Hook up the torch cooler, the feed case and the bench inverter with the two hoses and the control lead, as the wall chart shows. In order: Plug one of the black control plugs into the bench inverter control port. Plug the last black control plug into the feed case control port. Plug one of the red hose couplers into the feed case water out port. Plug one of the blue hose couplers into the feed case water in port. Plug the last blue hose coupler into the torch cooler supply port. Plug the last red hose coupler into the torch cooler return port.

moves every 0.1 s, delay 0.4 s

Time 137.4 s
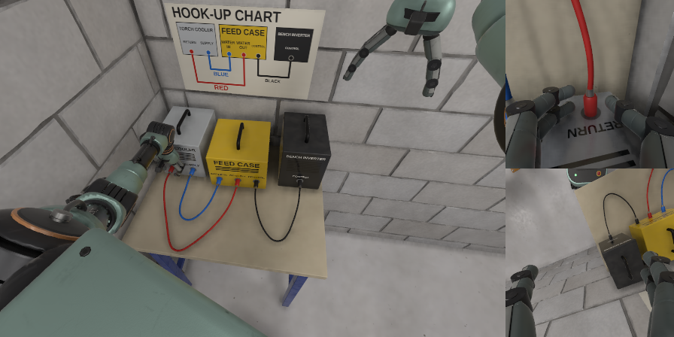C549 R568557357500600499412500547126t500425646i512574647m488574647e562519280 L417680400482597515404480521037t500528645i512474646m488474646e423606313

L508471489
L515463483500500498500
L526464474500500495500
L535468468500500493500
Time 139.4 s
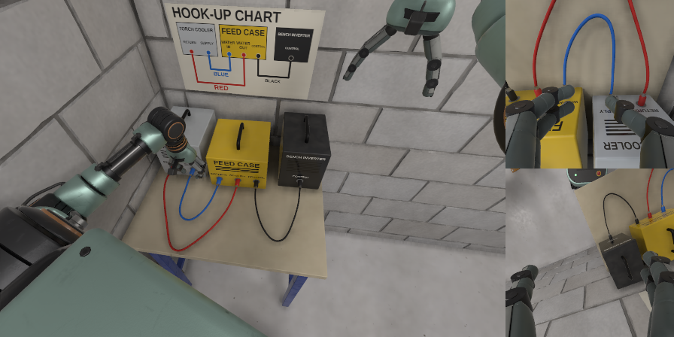C549 R568557357500600499412500547126t500425646i512574647m488574647e562519280 L449649373503599514402500522038t500528645i512473646m488473646e402601300

hold
hold
hold
hold
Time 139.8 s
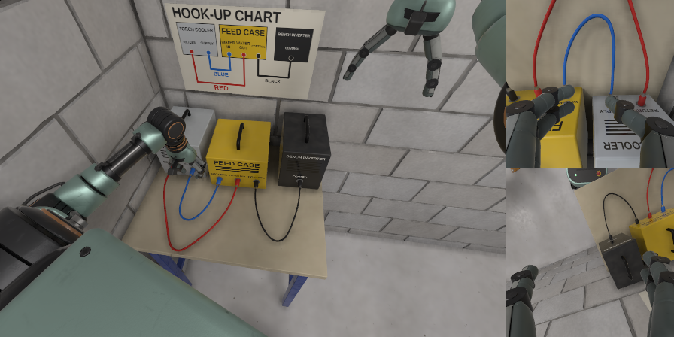C549 R568557357500600500412500547126t500425646i512574647m488574647e562519280 L449649373503599514402499522038t500528645i512473646m488473646e402601300

done
